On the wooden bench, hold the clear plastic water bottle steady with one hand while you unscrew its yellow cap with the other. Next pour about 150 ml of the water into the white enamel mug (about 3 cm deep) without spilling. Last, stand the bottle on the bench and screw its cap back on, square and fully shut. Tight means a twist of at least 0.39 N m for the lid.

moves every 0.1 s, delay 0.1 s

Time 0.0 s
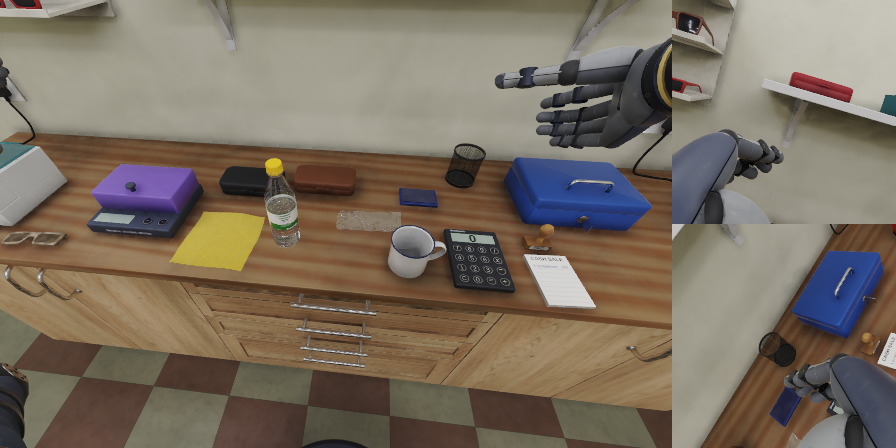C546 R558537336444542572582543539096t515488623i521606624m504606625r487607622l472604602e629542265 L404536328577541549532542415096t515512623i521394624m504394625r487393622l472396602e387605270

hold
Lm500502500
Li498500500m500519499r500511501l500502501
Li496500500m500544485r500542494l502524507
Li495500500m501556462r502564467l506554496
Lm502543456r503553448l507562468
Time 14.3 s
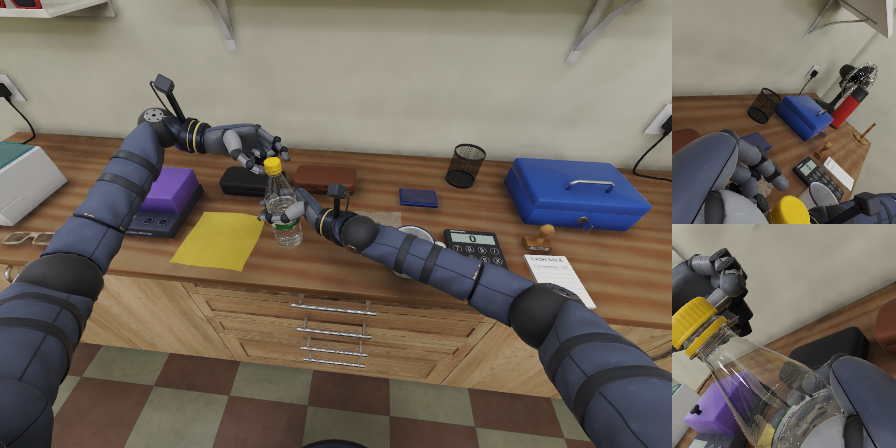C546 R461608363402517493493499600016t515522623i520559622m503548624r488554619l472570609e575598295 L470580364568530433429500429028t515483625i515423626m506456574r490460566l479461560e406588305

L503500502501519501500
L501500500501511501500
L500500500500504501500
L499501500
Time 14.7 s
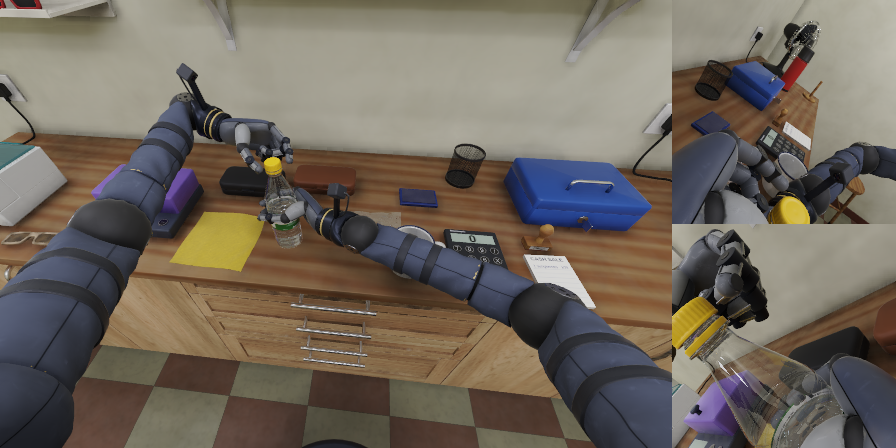C546 R461608363402517493493499600016t515522623i520559622m503548624r488554619l472570609e575598296 L470580364545531416412501453028t515483625i515423626m506456574r490460566l479461560e422576316

hold
Lt500498500i500503500
Rt499529492l500498499 Lt500495500i500506500
hold
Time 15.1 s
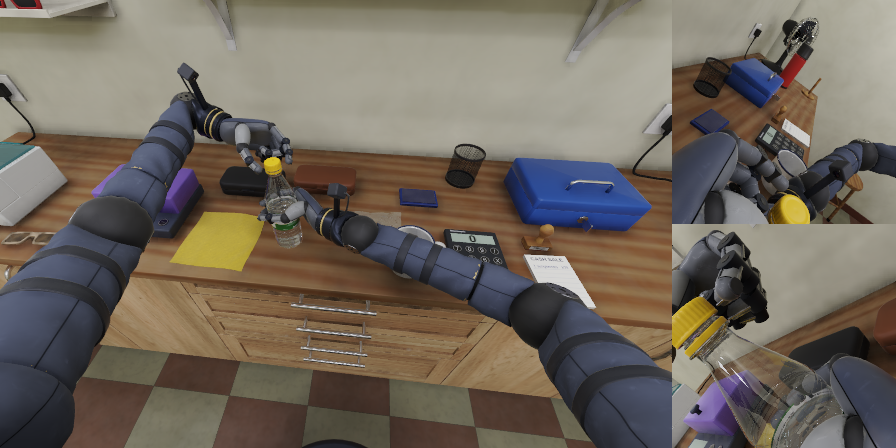C546 R461608363402517493493499600016t515522623i520559622m503548624r488554619l472570609e575598296 L470580365545531416412500453028t515483625i515423626m506456574r490460566l479461560e422575317

Lt500495500i500506500
Lt500496500i500506500
Lt500496500i500506500
Lt500495500i500506500
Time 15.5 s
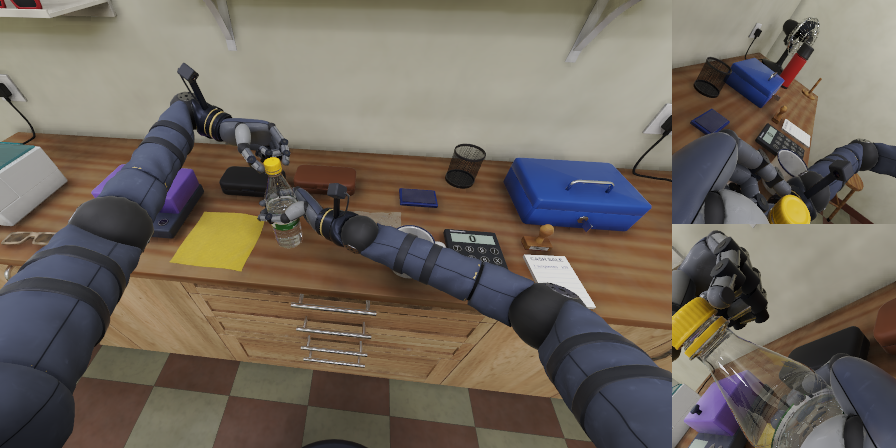C546 R461608363402517493493499600016t514522623i520559622m503548624r488554619l472569608e575598296 L470580365545531416412500453019t515477625i515430626m506456574r490460566l479461560e422575317

Lt499500500
Lt500493498i501508498m500500499l500500499
Lt501485496i502515495m500500497r500500497l501500497
Lt502477493i503521492
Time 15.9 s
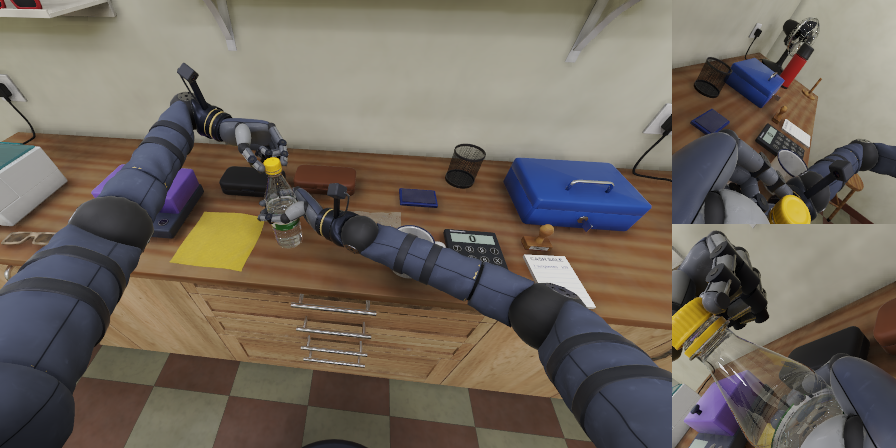C546 R461608363402517493493499600016t514522623i520559622m503548624r488554619l472570608e575598296 L470580365545531416412500453017t515477625i515434626m506456574r490460566l479461560e422575317

Lm500500497r500500497
Lt502477494i503521493m500500497r500500497l501500497
Lm500500497
Lm500500497r500500497
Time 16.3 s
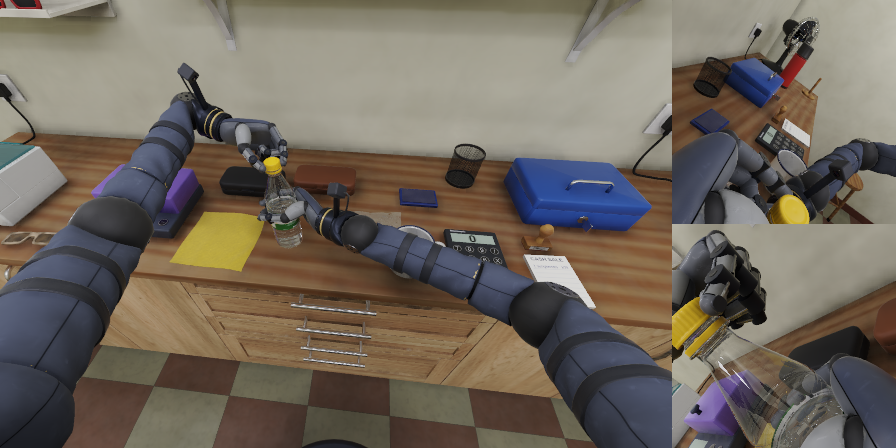C546 R461608363402517493493500600016t514522623i520559622m503548624r488554619l472569608e575597296 L470580364545531416412500453014t515475624i515435625m506456571r490460562l479461556e422575317

Lm500500497r500500497l500500498
hold
L499500500500494500500m500500497r499499497l500499498
L498500499500487500500
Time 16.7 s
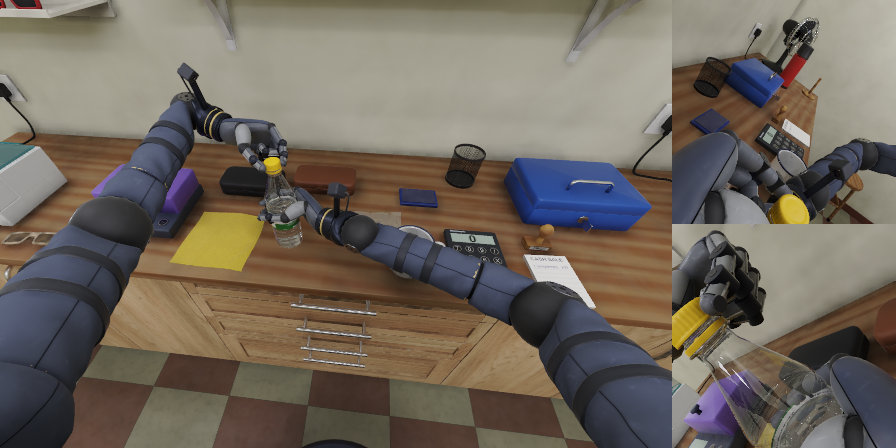C546 R461608363402517493493500600016t514522623i520559622m503548624r488554619l472569608e575597296 L470580364545531416412500453014t515474624i515435625m506456567r491460559l479461553e422575317

L496500498500479500500m500500497l500499499
L495500497500472500500e450533461
L495500496500468500500e448529454
L496500495499465500500m500499499r500499499l500499499e450522450
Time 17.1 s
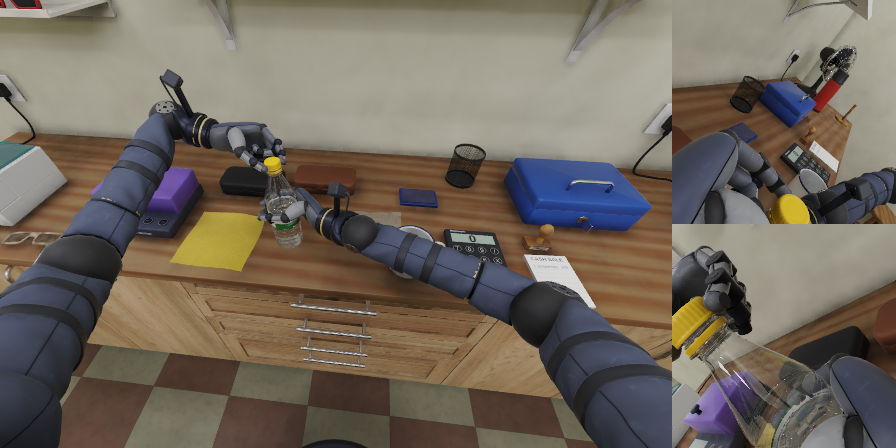C546 R461608363402517493493500600016t514522623i520559622m503548624r488554619l472569608e575597296 L470580364566531432429500430014t516474624i515435625m506456564r490460557l479460552e407587305

L497500495500464500500e453514448
L497500494500463500500e455502449
L498500494500466499500r500498499e461490457
L499500495500473499500e471484469
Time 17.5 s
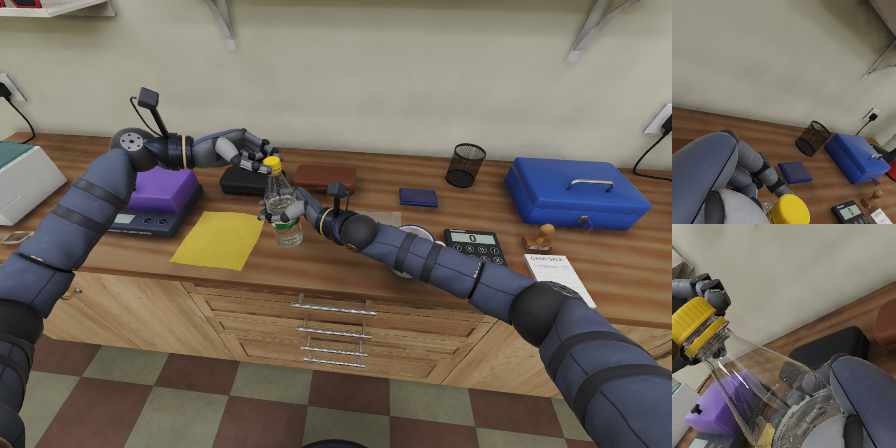C546 R461608363402517493493500600017t514522623i520559622m503548624r488554619l472569608e575597296 L469580364591532474473499404015t516475624i515435625m506455563r490459556l478459551e387592285

L500500496500479500500
L501500496500481500500
Rt499529493m502487494l500498500 L502501495500482500500e494501489
L503500495500482499500e507523492
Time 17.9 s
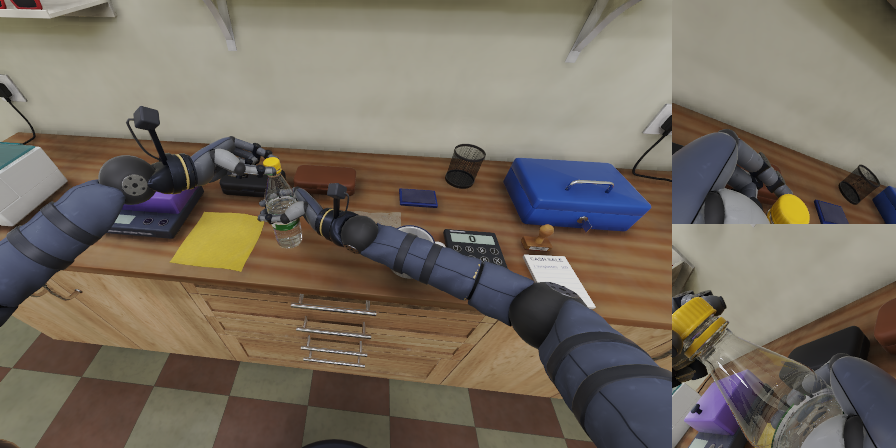C546 R461608363402517493493499600017t514522622i520559622m503548624r488554619l472570608e575597296 L469580363595532507508500400014t516474624i515435626m506455563r490457556l478459551e377586275

L502500497500480499500t500480493e520541494
Ri500495499 L502500498500478500500e532550497
L502501497500473500500
L503501496500467500500
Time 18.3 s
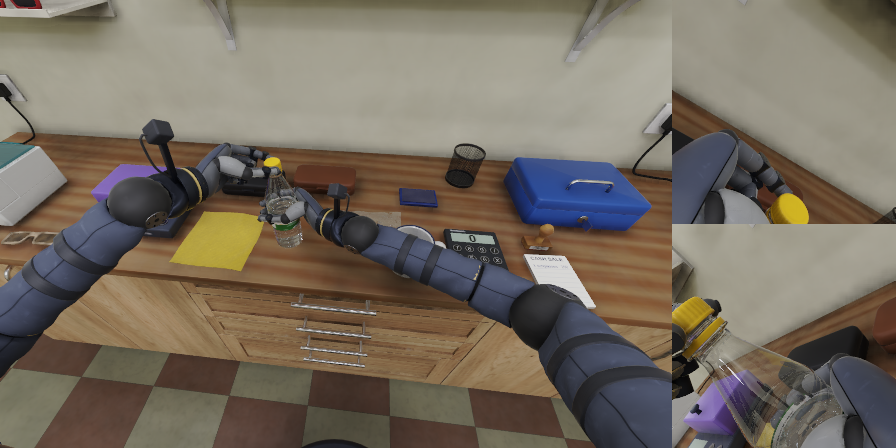C546 R461608363402517494493500600017t514521623i520559622m505549624r488554619l473570608e575598295 L470580362589531534535500406014t516473624i515434626m506455563r490457556l478459551e384600272

L503501496500463500500
L504501497500462500500
L505501497499462500500e572524526
L507500497499462500500e569512528
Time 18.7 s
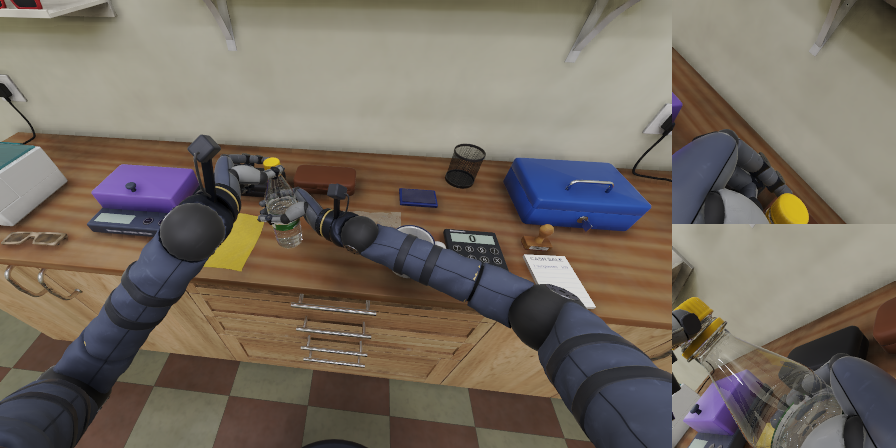C546 R461608363402517494493500600017t514521623i520559622m505549624r488554619l473570608e575598296 L469580362561531573576501435014t516474624i515434626m506455563r490457556l478459551e409619277

L507500498499462500500e567503526
L508500498499463500500e562496524
L508501498499467500500e555493519
L507501499499472500500e552495509
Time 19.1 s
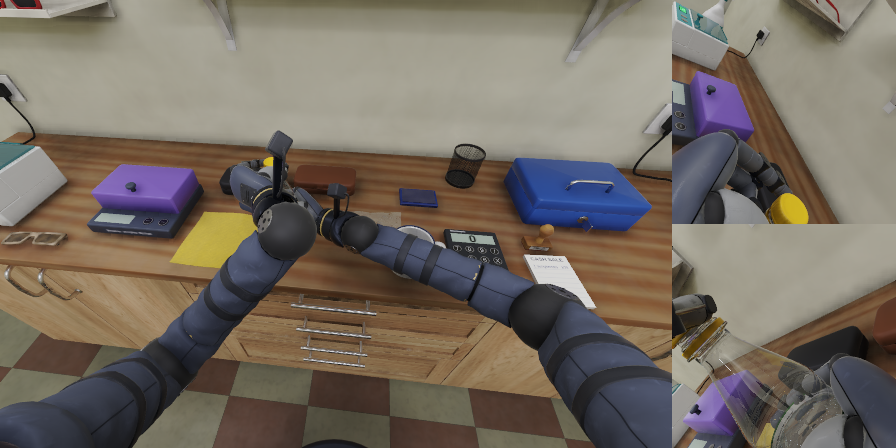C546 R461608363402517494493500600017t514521623i520559622m505549624r488555619l473570608e575598295 L470580362515530594599500485014t515474624i515434626m506455563r490457556l478459551e436621288

L505501499499478500500e545497501
L504501499499484500500e533497500
L503500500499491500500
L501499500
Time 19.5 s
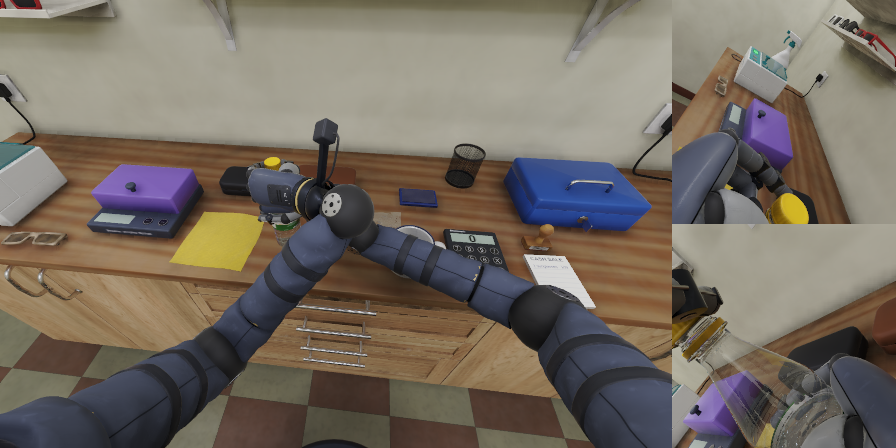C546 R461608363402517494494499600017t514521623i520559622m505549624r488555619l473570608e575598295 L471579362483530594598500518014t515474624i515434626m506455563r490457556l478459551e454619290

L501497500
Rt501529493m500487494 L501497500t500480495i504523492
L501498500
hold
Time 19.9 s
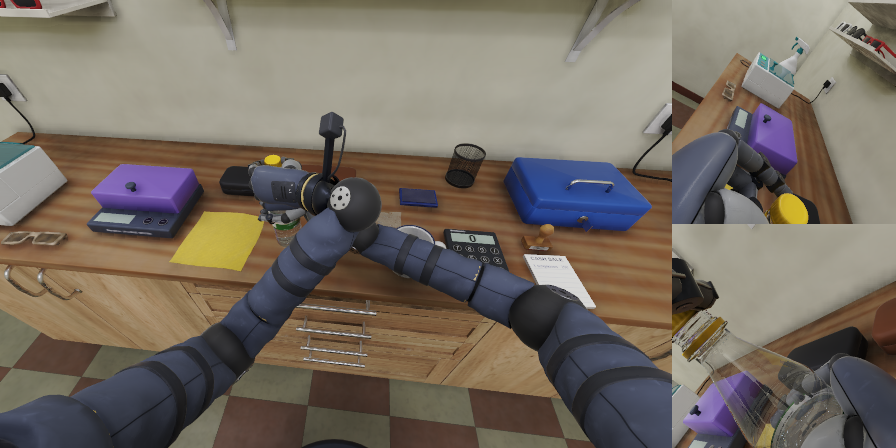C546 R462608363402517494494499600017t514521623i520559622m505549625r488555619l473570608e575598295 L471578362480531593598500521014t515474624i515434626m506455563r490457556l478459551e456618291

hold
L500496500t504478494i502521492
L500493499
L500494497500503500500
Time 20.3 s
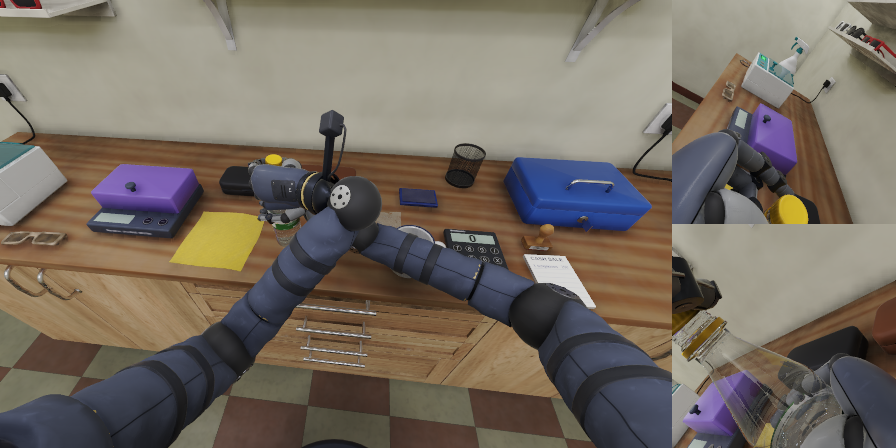C546 R461608363402517494493500600018t515521623i520559622m505549625r488555619l473570608e575598296 L471578362480531593598500521014t513475624i516435626m506455563r490457556l478459551e457618291

L500497494500507500500
L498498490500512500500
R500499500 L497498488500516500500
R501493500 L495497489500518500500
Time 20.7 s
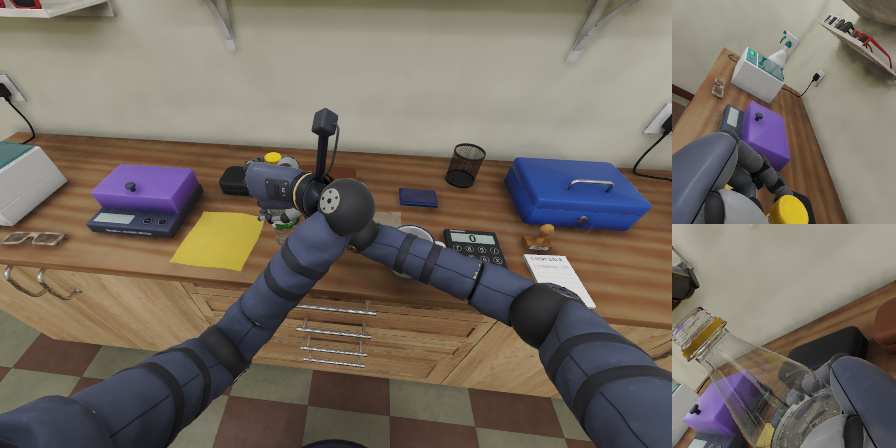C546 R461608363402517493493500600018t515521623i520559622m505549625r488555619l473570608e575598296 L471576359490531594599500511015t514475624i515436625m506455563r490457556l478459551e454620290

R502485500500501500500 L494498491500518500500
R506474500500501501500 L492498492500518500500
R512468498500501500500 L490499494500518500500
R524462498500502500500 L489499496500518500500
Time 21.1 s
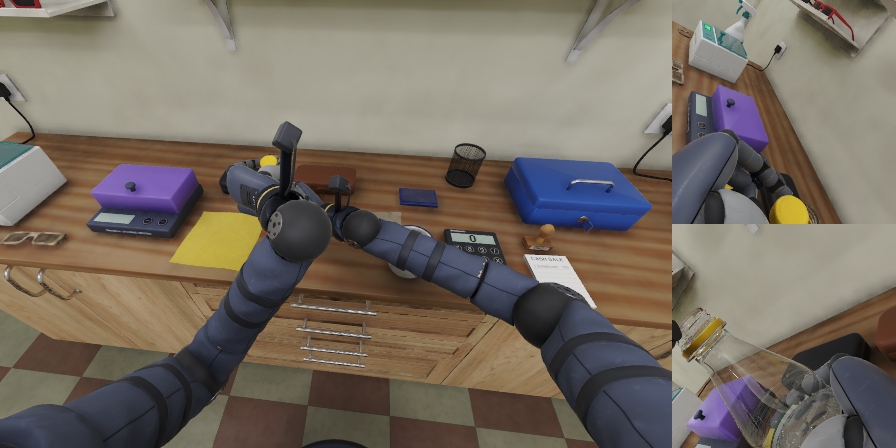C546 R463603363402517494494500600018t515521623i520559622m505549625r488554619l473570608e577597295 L470575355516531594599500484015t515475624i515436625m506455563r490457556l478459551e445624284

R534463497500502499500 L489499498501518500500t503481495i503517494
R543468496501501497500 L488499500501518500500
R547475495502501494500 L487500501500518500500t503480494i503518494e460499485
R550482495503501491500m500486492 L486500502500519500500t502479494i503519494e458496485
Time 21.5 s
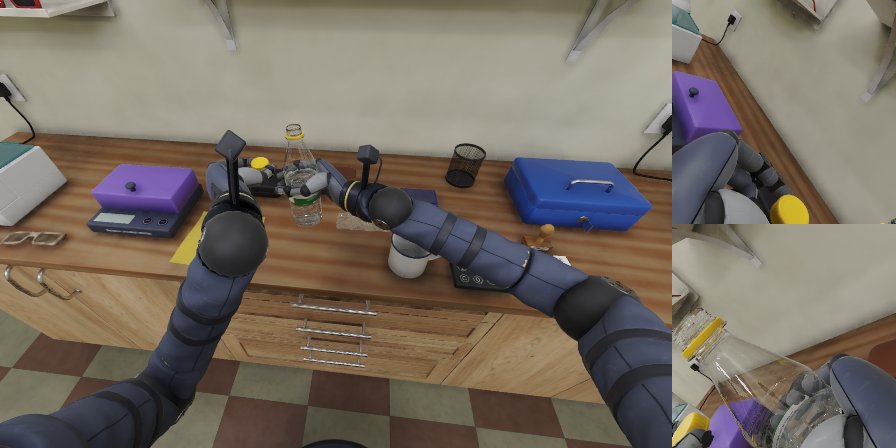C546 R476588362402518497497500600018t515521623i520559622m505549625r488554619l473570608e590590294 L466575354540531586591500458015t515475624i516436625m506455563r490457556l478459551e431627277

R551486495503501489500 L486501503500519500500e458494484
R552491494503501488500 L487501503500518500500t502478494i503520493e459492483
R552495494503501487500 L487501504500518500500
R552498494504501485500e534452478 L488501505500519500500
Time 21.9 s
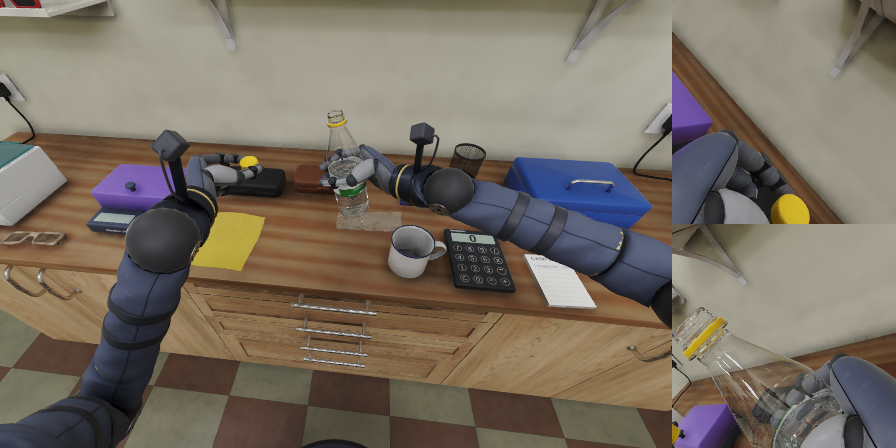C546 R498583360405532501499496600017t514521623i520559622m504548624r488554619l472569608e609574289 L461575355562531572576500435015t516475624i517435625m506455563r490457556l478459551e413624271

R552500495504501484500e530451476 L488502505500519500500
R552503495504501484500 L488502505500518500500
R552507495505501483500 L490502506500518500500
R551510495505500482500 L492502505500518500500
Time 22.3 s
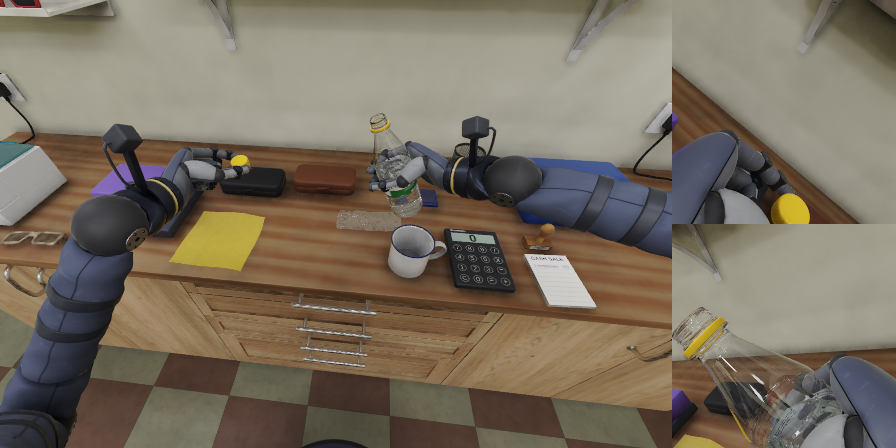C546 R521583358414552505500490600017t515521623i520559622m504548624r488554619l472569608e622555278 L456575357579531552555500417014t516474624i518435626m506455563r490457556l478459551e397617264

R549512495505500481500 L493502505500518500500
R547515496505501481500 L494502504500516499500
R544518496505501481500i501494499m501488494l501497500e511495479 L496502503500514499500
R541521496506501481500e508497483 L498502501500510500500
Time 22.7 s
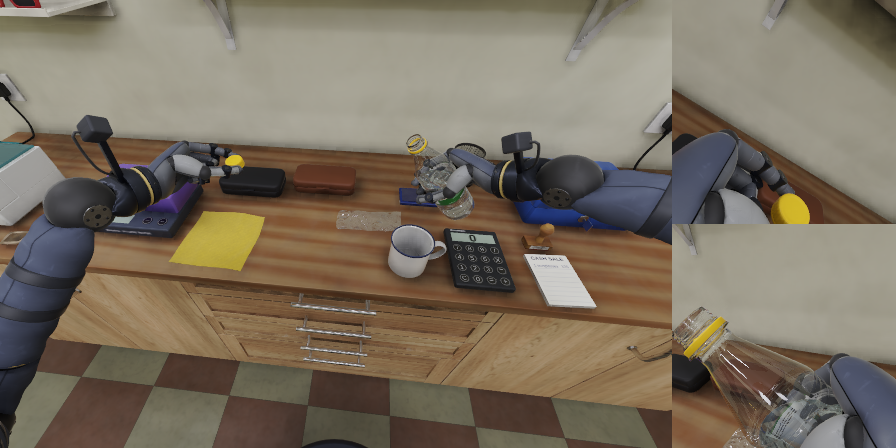C546 R543590356431571511498483598017t515521623i520559622m504548624r488554619l472569608e629550267 L454576358590531530532500405014t516474624i518435626m506455563r490457556l478459551e385607262

R536523497506501481500 L499501501500507500500
R529525497505501483500 L500500500500504500500
R521524498504501485500 Lt503479494
R514522499504501487500
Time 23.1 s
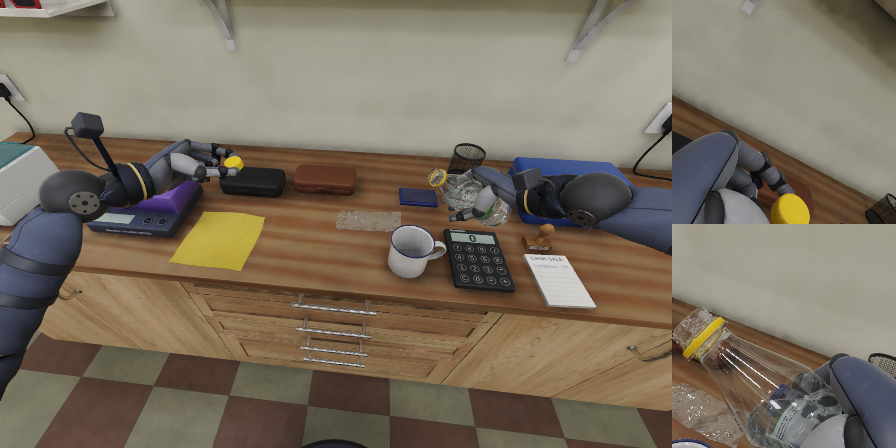C546 R559601355452586518494476597018t515521623i521560623m505548624r488554619l473569609e632551260 L453577359593531520521500402014t516474624i518435626m506455563r490457556l478459551e383604263

R509519500503500489500
R505515500502500492500
R503511500502500494500
R501505499
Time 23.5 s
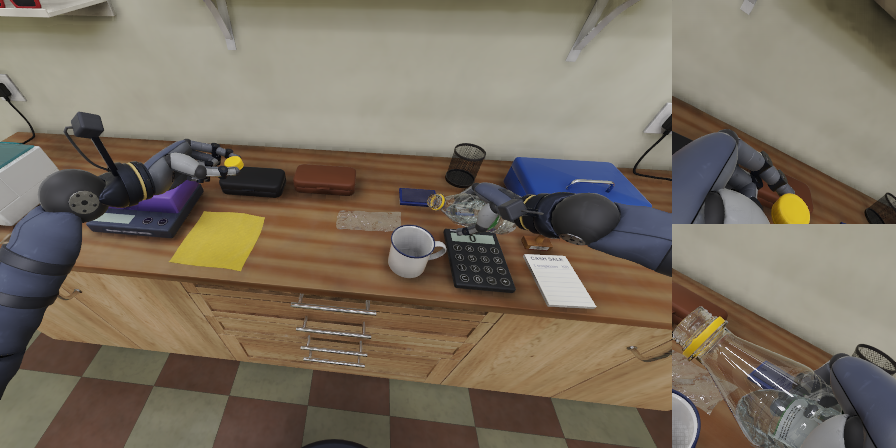C546 R564610355466591523490473596018t515521623i521560623m505548624r488554619l473569609e632554260 L453577358593531520521500402014t516474624i518435626m506455563r490457556l478459551e383604262

R500501499
Lt504478494
hold
R500499500500500499500
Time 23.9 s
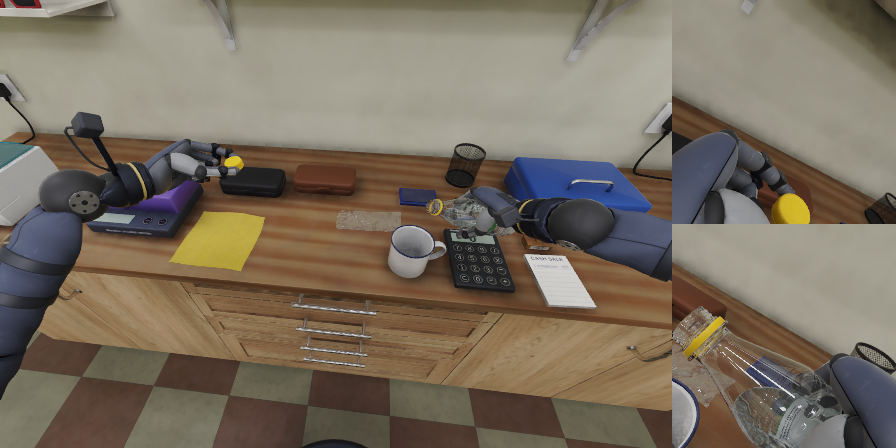C546 R565611355468592524489472595018t515521623i521560623m505548624r488554619l473569609e632555260 L453577358593531520521500402014t517474624i518435626m506455563r490457556l478459551e383604263

R501500499500500497500
R502502499501500496500
R503503499502499494500
R503505499502499493500
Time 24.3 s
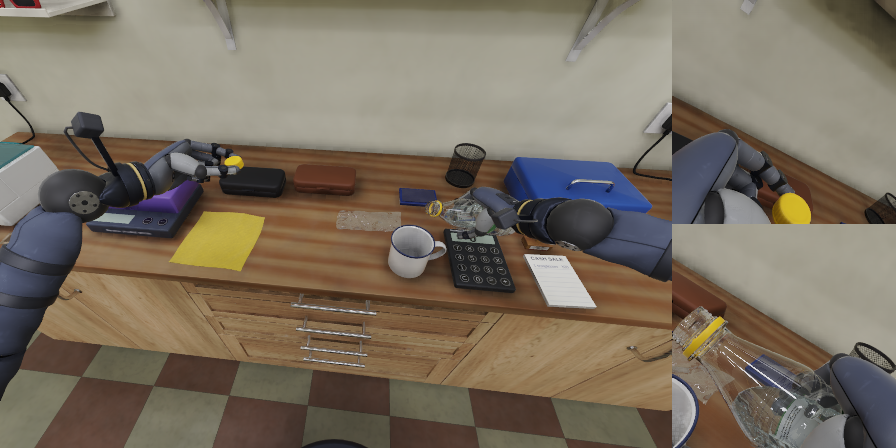C546 R565612355471592524489471595018t515521623i521560623m505548624r488554619l473569609e632555260 L453577358593531520521500402014t518474624i517435626m506455563r490457556l478459551e383604262

R503505499502499492500m501489495l501498500 Lt501479493i501521492
R503505499502499492500
R503504500502499492500
R502504500502500492500t505540485i499477492m503486494r500500501l500498500
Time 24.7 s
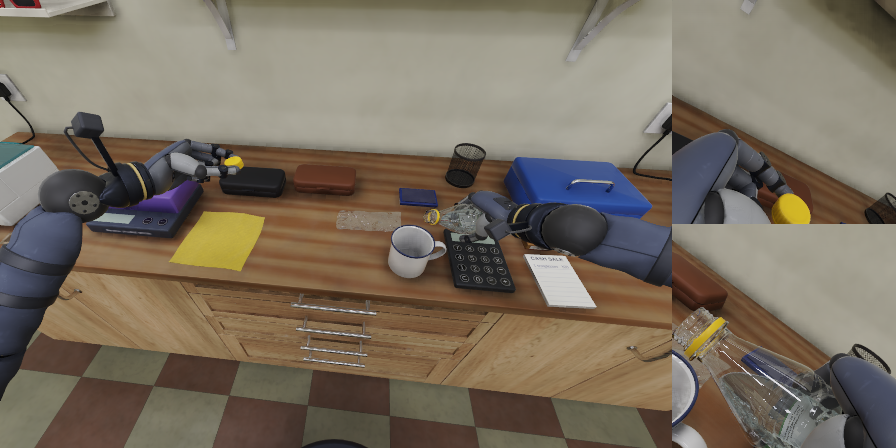C546 R567615355480594527484470594018t514521623i521560623m502548624r488553618l473568609e632556261 L453577358593531520521500402014t518474624i515435625m506455563r490457556l478459551e383604262

R501504500502500493500
R501504500501500495500 Lt499479494i503520493
R501502500501500496500
R501501499501500496500
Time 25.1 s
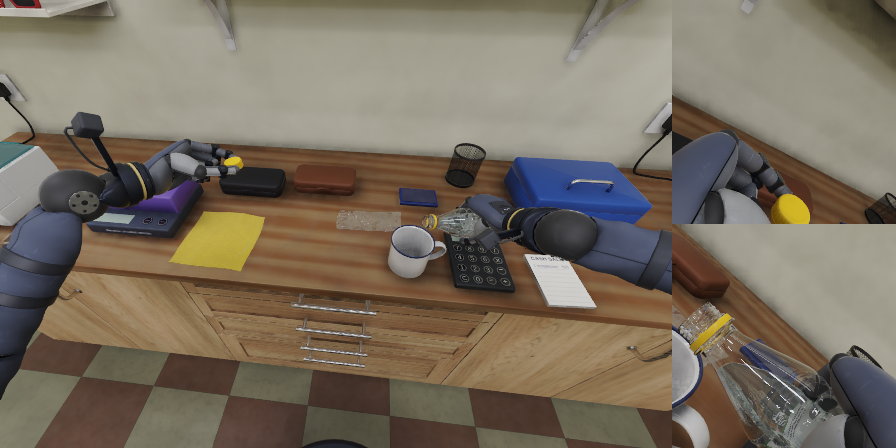C546 R568617355489595529481469593014t517523622i517557622m504547625r488554619l472567609e632558262 L453577358593531520521500402014t519474624i515435625m506455563r490457556l478459551e383604262

R501498499501500496500m501487493r500499500l500498500
R500496499501500495500
R500495500501500496500
R500495500500500497500
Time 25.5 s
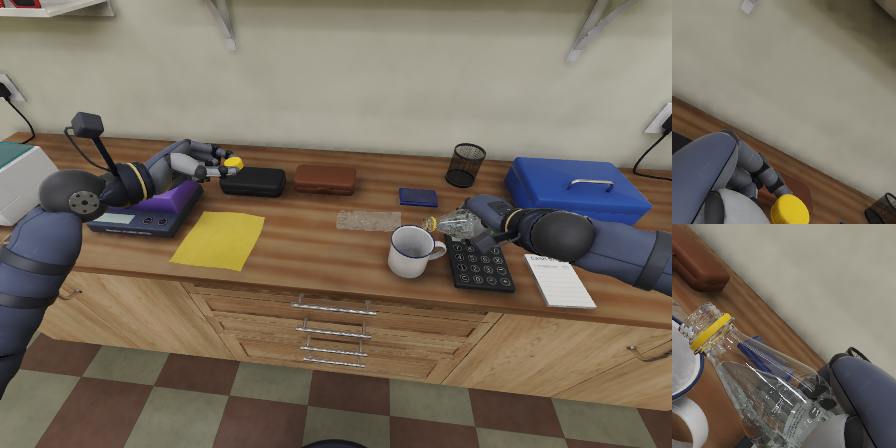C546 R569617355494595531479469593014t517522622i517556622m504546625r488553620l472566609e631558262 L453577358593531520521500402014t517475624i515435625m506455563r490457556l478459551e383604263

R501496500500500496500r501498500l500498500
R501496499501500496500
R500496499501500497500
hold
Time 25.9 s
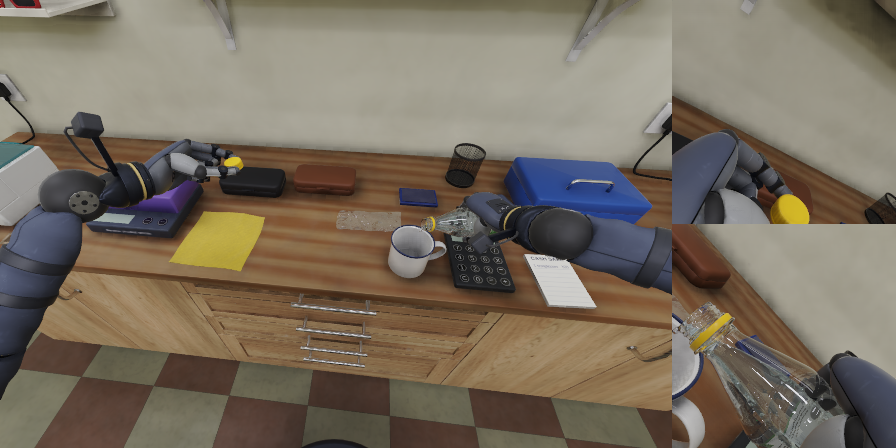C546 R569616356499595531478469592014t517522622i517556622m504546624r488552620l472565609e631557263 L453577358593531520521500402014t517475624i515435625m506455563r490457556l478459551e383604262

R500498500500500498500
R500498500 Lt499478494
hold
hold
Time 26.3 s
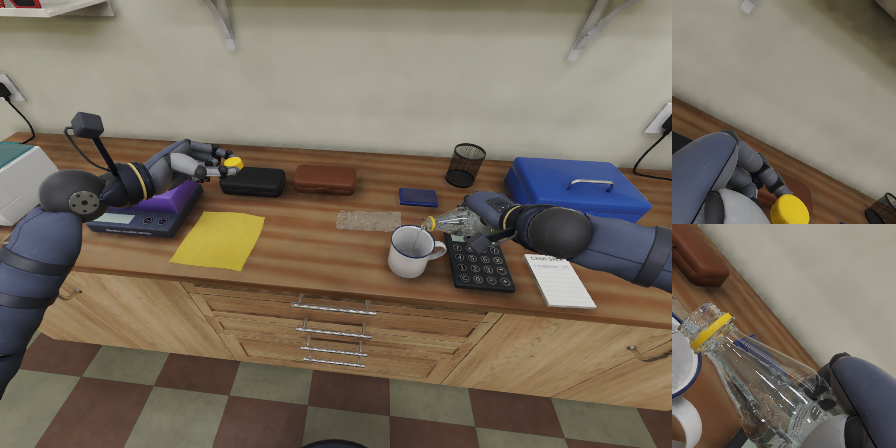C546 R569615356501595532477469592014t517522622i517556622m504546624r488552620l472565609e631557263 L453577358593531520521500402014t517475624i515435625m506455563r490457556l478459551e383604262

R500498499
R500498499500500499500
hold
hold
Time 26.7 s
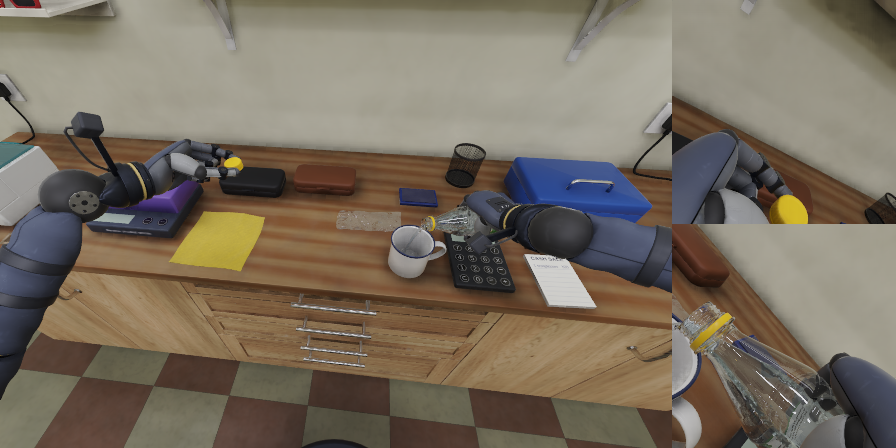C546 R569615356501595532477469592014t517522622i517556622m504546624r488552620l472565609e631556263 L453577358593531520521500402014t514475624i515435625m506455563r490457556l478459551e383604262

R500498500
R500498500501500499500
hold
R500499499500500499500
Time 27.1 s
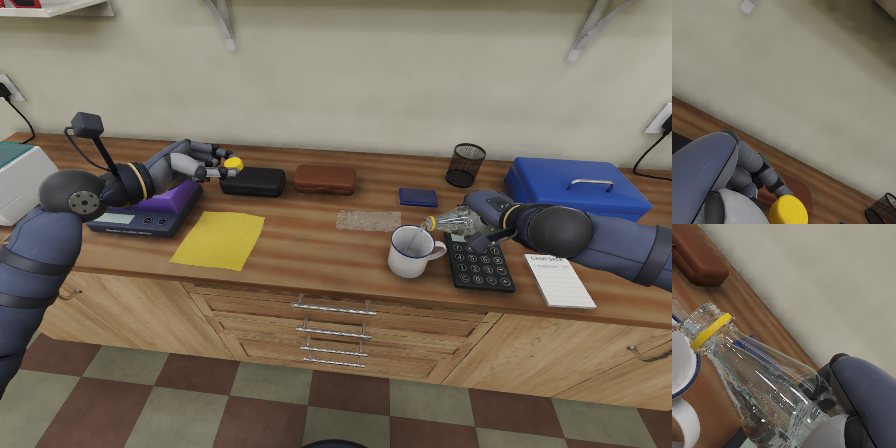C546 R569614356502595533477469592014t517522622i517556622m504546624r488552620l472565609e631556263 L453577358593531520521500402014t514475624i515435625m506455563r490457556l478459551e383604262

R500498499
hold
R500498499500500499500
hold
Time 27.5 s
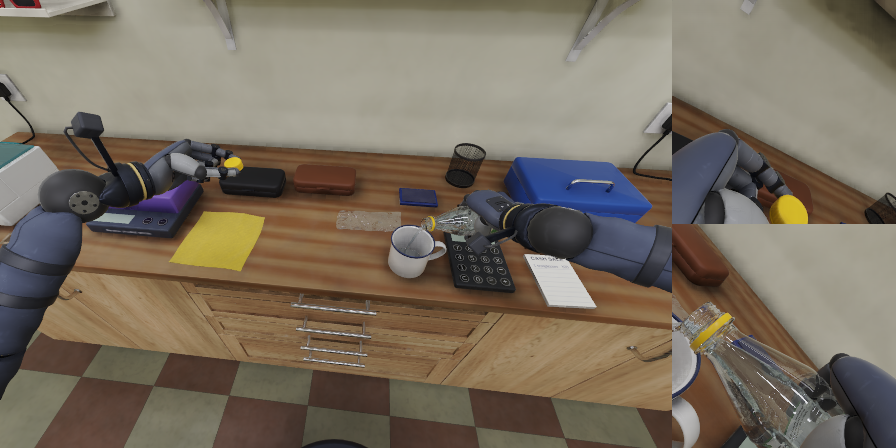C546 R569614356503594533476469592014t517522622i517556622m504546624r488552620l472565609e631556263 L453577358593531520521500402014t514475624i515435625m506455563r490457556l478459551e383604262

hold
Lt503478494
R500498500500500499500
hold
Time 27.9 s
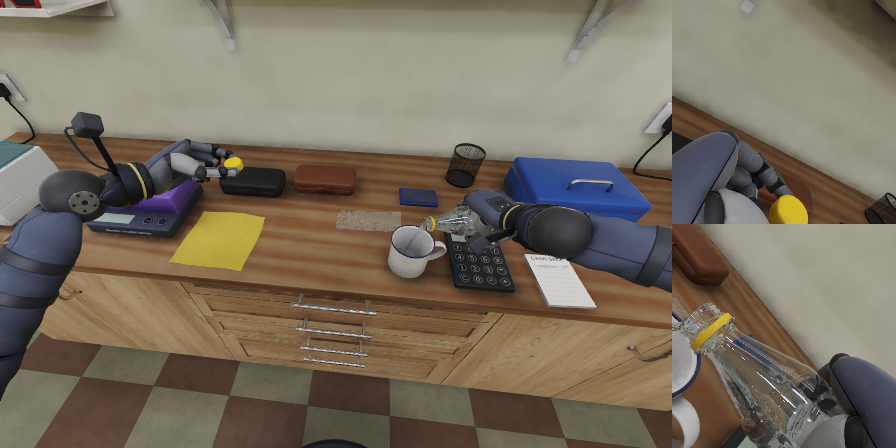C546 R570614356503594533476469592014t517522622i517556622m504546624r488552620l472565609e631556263 L453577358593531520521500402014t514475624i515435625m506455563r490457556l478459551e383604262

R500498500500500499500
hold
hold
R499499499500500499500
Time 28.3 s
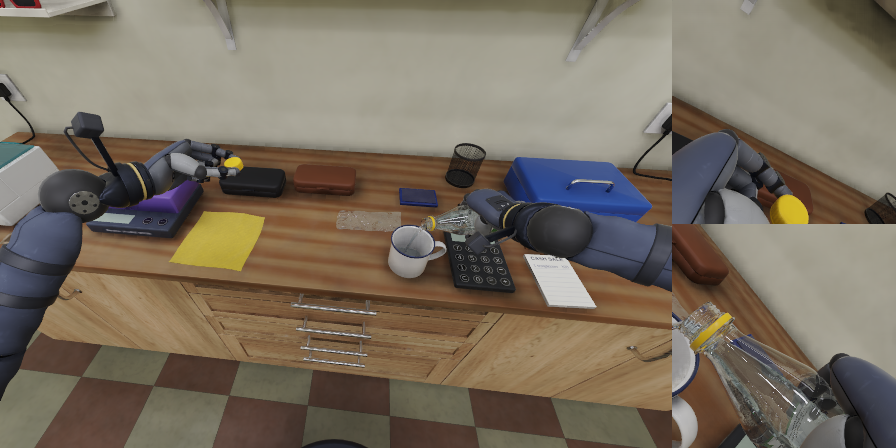C546 R570614356504594533476469592014t517522622i517556622m504546624r488552620l472565609e631556263 L453577358593531520521500402014t515475624i515435625m506455563r490457556l478459551e383604262

R499498499
hold
R500498500500500499500
hold
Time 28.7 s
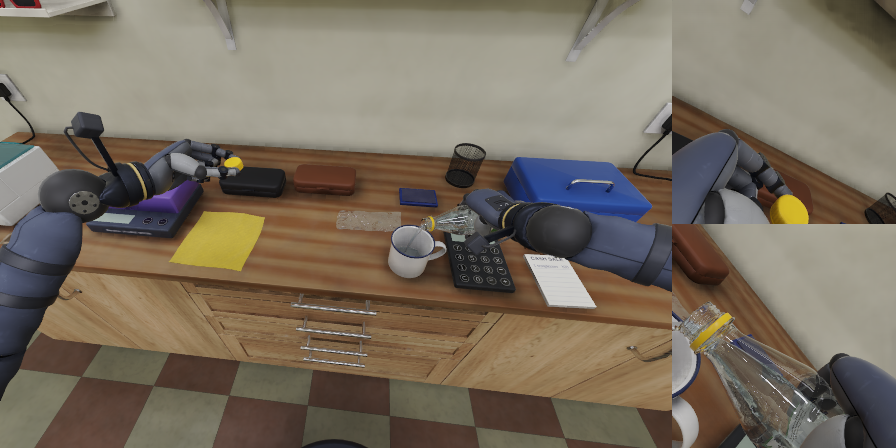C546 R570614356505594533476469592014t517522622i517556622m504546624r488552620l472565609e631556264 L453577358593531520521500402014t515475624i515435625m506455563r490457556l478459551e383604262

hold
hold
hold
hold
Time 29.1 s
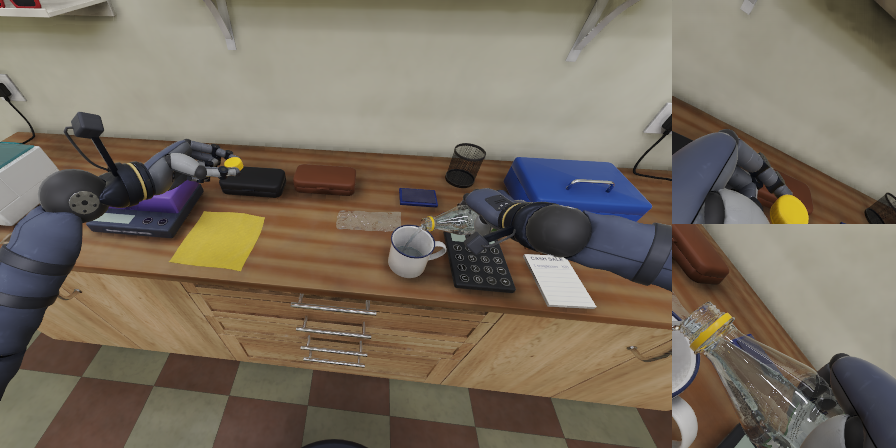C546 R570614356506594533475469592014t517522622i517556622m504546624r488552620l472565609e631556264 L453577358593531520521500402014t515475624i515435625m506455563r490457556l478459551e383604262

hold
R500498499501500499500
R500497499501500498500
hold
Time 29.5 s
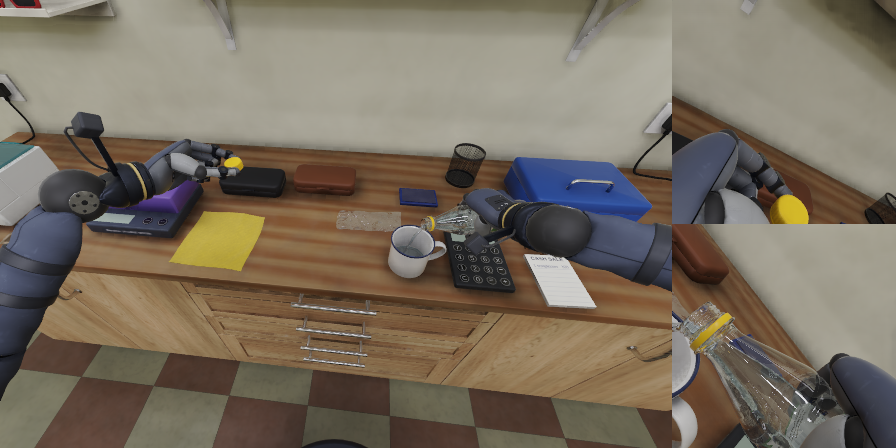C546 R570613356506594533475469592014t517522622i517556622m504546624r488552620l472565609e631556264 L453577358593531520521500402014t515475624i515435625m506455563r490457556l478459551e383604262

R500498500
R500498500500500499500
hold
hold
